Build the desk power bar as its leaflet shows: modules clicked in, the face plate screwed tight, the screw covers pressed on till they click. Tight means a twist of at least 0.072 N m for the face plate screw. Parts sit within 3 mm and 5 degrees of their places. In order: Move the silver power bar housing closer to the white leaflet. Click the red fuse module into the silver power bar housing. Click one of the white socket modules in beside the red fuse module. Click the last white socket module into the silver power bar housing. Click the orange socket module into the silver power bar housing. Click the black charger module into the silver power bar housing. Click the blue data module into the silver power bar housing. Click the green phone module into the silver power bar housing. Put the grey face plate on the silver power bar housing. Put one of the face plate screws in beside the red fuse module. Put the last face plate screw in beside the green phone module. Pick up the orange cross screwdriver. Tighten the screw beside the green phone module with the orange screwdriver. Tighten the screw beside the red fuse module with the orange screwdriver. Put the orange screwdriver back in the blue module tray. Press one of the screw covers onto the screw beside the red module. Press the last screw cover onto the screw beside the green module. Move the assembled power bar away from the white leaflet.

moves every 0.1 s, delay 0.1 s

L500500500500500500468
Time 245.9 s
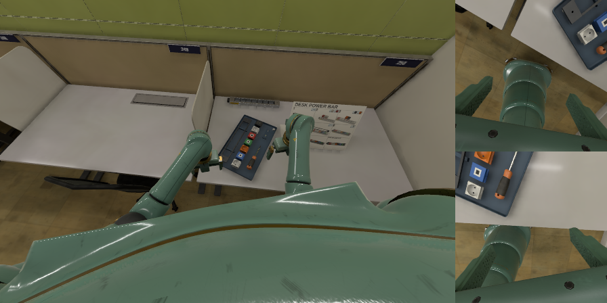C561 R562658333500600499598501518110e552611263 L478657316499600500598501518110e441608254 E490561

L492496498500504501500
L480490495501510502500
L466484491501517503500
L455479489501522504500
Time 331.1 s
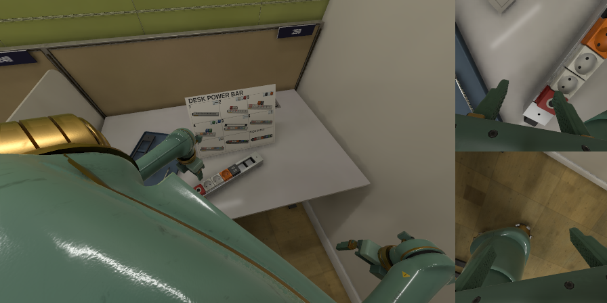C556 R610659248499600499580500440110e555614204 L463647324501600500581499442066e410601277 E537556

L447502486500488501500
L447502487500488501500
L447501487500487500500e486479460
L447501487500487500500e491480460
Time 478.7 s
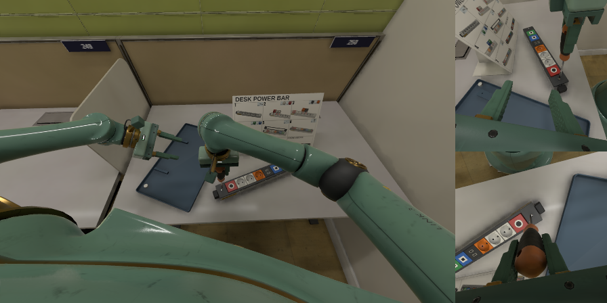C555 R494619312500600501401500485033e562573286 L459607331581557512493530405055e370547274 E516554

R499500501499443499500
R499500499500443499500
R500500499500443500500e496510495
R500499499500447500500
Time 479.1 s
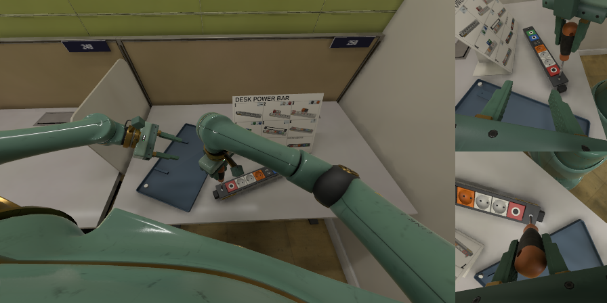C555 R494619312500600501447501415033e559577284 L459608331581557512493530405055e370548274 E516554

R499500499500467499500
R499499500500488499500
hold
hold
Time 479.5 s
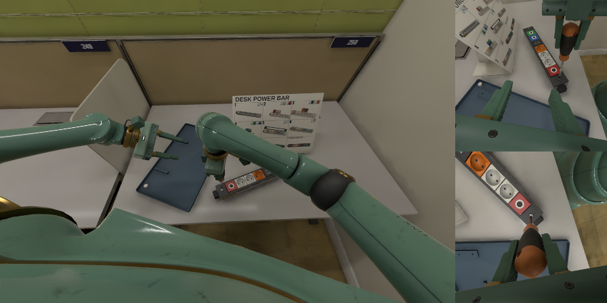C555 R494619312501600501485501401033e558579283 L459607331581557512493530405055e370548274 E516554

R502503500500524501500
R502507501500548501500e503501500
R502505501500556501500e502499501
R501502499501557500500e503495503
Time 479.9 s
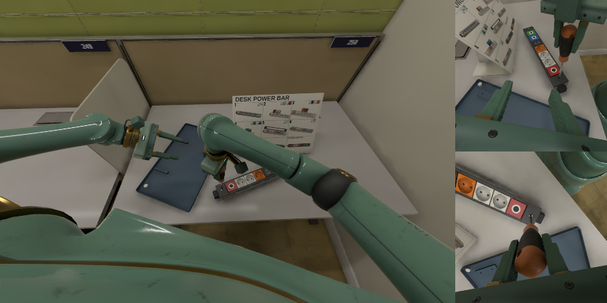C555 R494620313499600500443500418033e559579283 L459607331581557512493530405055e370547274 E516554

R502502500500557500500
R501502499500557500500
R501502499500557500500
R501502498500557500500e502495503
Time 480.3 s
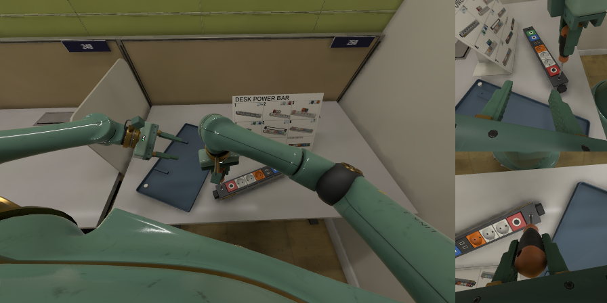C555 R494620313500600501400500490033e561576285 L459607331581557512493530405055e370548274 E516554

R501502498500557500500
R501502499499557500500
R502502499499557501500
R501502497500557501500e503495503
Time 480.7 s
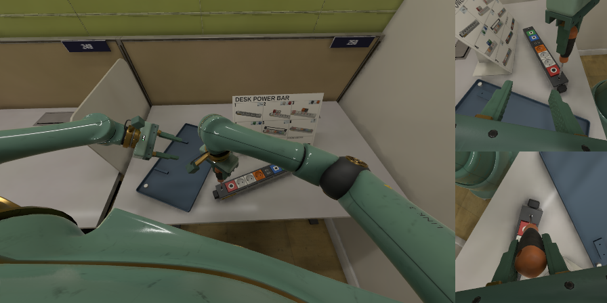C555 R495620313500600501428499569033e562573287 L459607331581557512493530405055e370548274 E516554

R501502497500557501500
R500502499499557501500
R500502499499557501500
R500502499499558501500e500494503
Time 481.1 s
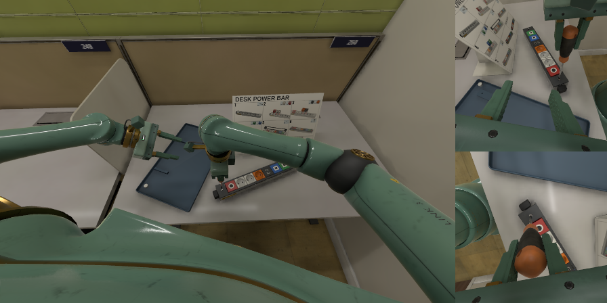C555 R495620312500600501505499600033e563569288 L459607331581557512493530405055e370547274 E516554

R499502498500557501500
R499502498500558501500
R499502499500557501500
R500502499500557502500e501494502
